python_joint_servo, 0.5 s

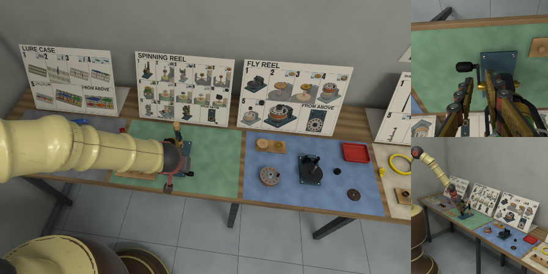R joints 61 0 46 99 41 23 -79, 357 -435 120, 36 -12 -93, 31 95 0, 20. Torso joints 158. Base. Camera -58 -470 932, 54 -7 -84, -17 -99 -2
arm.servo_j([1.060, 0.004, 0.800, 1.735, 0.723, 0.401, -1.387])
arm.gripper.move(0.020)
torso.move(0.158)
base.move(0.000, 0.000, 0.000)

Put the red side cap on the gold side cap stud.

arm.servo_j([1.113, -0.163, 0.761, 1.796, 0.773, 0.558, -1.476])
arm.gripper.move(0.048)
